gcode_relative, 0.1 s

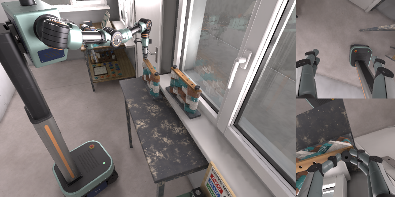R 676 -79 204, 0 0 -100, 61 79 0, 19, tips 0 -18 145, 12 17 146, -12 18 146. L 424 327 123, 0 0 -100, 0 -100 0, 126, tips 0 75 145, 12 -74 147, -12 -74 147. Base. Camera -112 -1030 782, 51 59 -62, 76 -65 0

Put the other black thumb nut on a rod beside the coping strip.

T1 G91 G1 X-0.2 Y0.4 Z0.0 A0.1 B0.1 C-11.6 S3.8
